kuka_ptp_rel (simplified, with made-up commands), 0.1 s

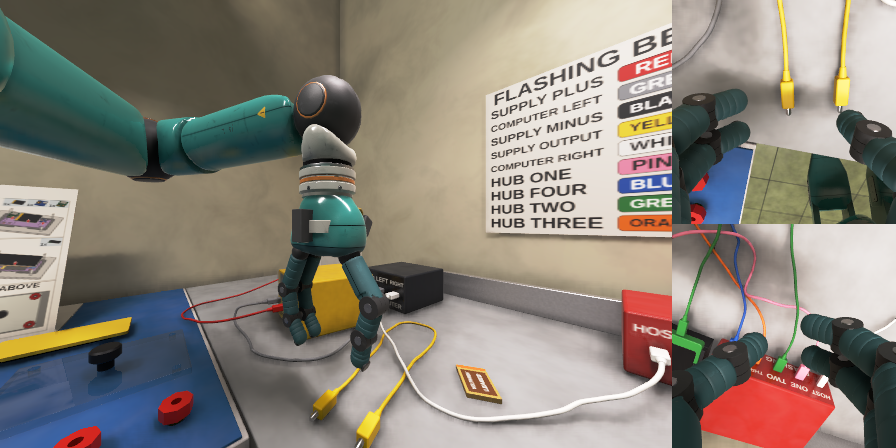R joints 118 74 -68 111 110 -99 -36, 447 -194 214, 0 0 -100, -21 98 0, 21, tips 0 -19 146, 12 19 147, -12 19 147. L joints 90 78 -58 136 -86 91 -15, 360 201 74, 0 0 -100, -9 -100 0, 57, tips 0 43 146, 12 -31 147, -12 -30 147. Torso joints 410. Base. Head 36 0. Camera 172 53 192, 81 59 0, 59 -81 0

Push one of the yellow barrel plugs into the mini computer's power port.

R: GRIP(21.5)
L: PTP_REL {A1 -0.81, A2 -0.25, A3 -0.42, A4 0.06, A5 -1.14, A6 -0.43, A7 0.05}
L: GRIP(37.2)
L: SET_thumb({thumb_x 0.0, thumb_y -4.6, thumb_z 0.0})
L: SET_index({index_x 0.0, index_y 3.4, index_z 0.0})
L: SET_middle({middle_x 0.0, middle_y 3.5, middle_z 0.0})
